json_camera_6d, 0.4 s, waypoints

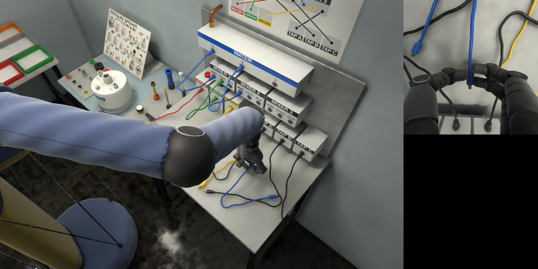R 208 137 1251, 14 52 84, -73 -52 45, 7, tips 0 -17 159, 15 10 160, -15 15 160. Base. Camera 1961, -6 -60 -80
{"arm": {"position": [0.208, 0.137, 1.251], "rotation": [-0.671, 0.675, -0.308, -0.728, -0.520, 0.448], "gripper": 0.007, "thumb": [0.000, -0.017, 0.159], "index": [0.015, 0.010, 0.160], "middle": [-0.015, 0.015, 0.160]}, "base": [0.000, 0.000, 0.000]}

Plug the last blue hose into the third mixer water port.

{"arm": {"position": [0.206, -0.008, 1.179], "rotation": [-0.703, 0.655, -0.276, -0.695, -0.552, 0.461], "gripper": 0.000, "thumb": [0.000, -0.009, 0.155], "index": [0.015, 0.003, 0.157], "middle": [-0.015, 0.009, 0.157]}, "base": [0.000, 0.000, 0.000]}
